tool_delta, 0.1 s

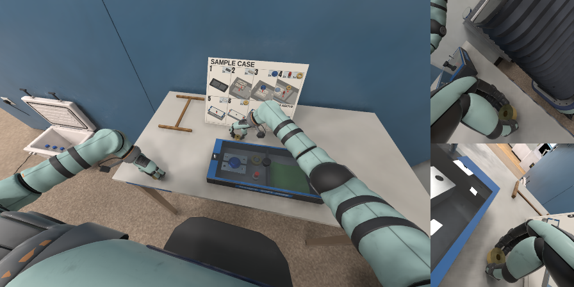R 96 535 434, 0 100 0, -92 0 38, 24, tips 13 20 105, 18 57 106, 3 56 105. L -251 535 237, 0 100 0, -95 0 30, 24, tips 13 -21 104, 18 -57 105, 3 -58 105. Base. Head 14 49. Camera 1400, -2 80 59, 100 2 0

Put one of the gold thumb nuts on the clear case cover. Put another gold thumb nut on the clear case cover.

R499500490500500500486t501509498i500494499m500498499 L500500493500500500485t501493498i499504499m500503499 B500500500
